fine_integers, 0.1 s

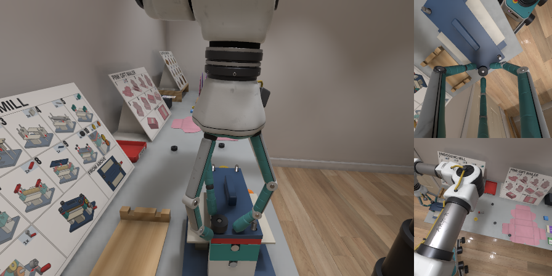R 521 -86 136, 0 0 -100, 0 100 0, 38, tips 0 -25 199, 22 13 200, -22 13 199. Base. Camera 633 127 364, -34 -86 -38, -93 35 5
52089,-8576,13634,64,-31367,-45,3795,0,-2517,19917,2212,1285,19986,-2159,1333,19920,0,0,0

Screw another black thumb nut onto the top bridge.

52106,-8937,15424,407,-31441,-77,3851,0,-2553,19913,2150,1216,19980,-2210,1374,19914,0,19,-2
